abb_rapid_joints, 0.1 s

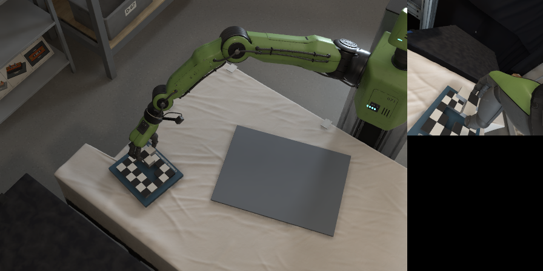R joints -59 122 59 20 135, 546 -616 169, 2 -1 -100, 96 -26 2, 51, tips 15 13 124, 24 78 125, 6 78 126, -11 43 56. Torso joints 636. Base. Camera 1191 41 1753, -43 -28 -86, -53 85 -1
MoveAbsJ [-58.7,122.4,58.9,20.0,134.9], vmax, fine, tool0;
g_MoveTo 50.6;
Set_thumb [15.2,12.9,124.3];
Set_index [24.2,78.4,125.2];
Set_middle [5.9,78.4,125.6];
Set_ring [-10.8,43.1,56.0];
Set_torso [636.1];
Set_base [0.0,0.0,0.0];

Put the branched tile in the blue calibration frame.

MoveAbsJ [-58.6,122.4,58.9,19.9,134.9], vmax, fine, tool0;
g_MoveTo 35.9;
Set_thumb [16.2,28.0,122.2];
Set_index [22.7,70.8,124.3];
Set_middle [6.4,70.8,123.3];
Set_ring [-10.3,42.6,56.0];
Set_torso [608.2];
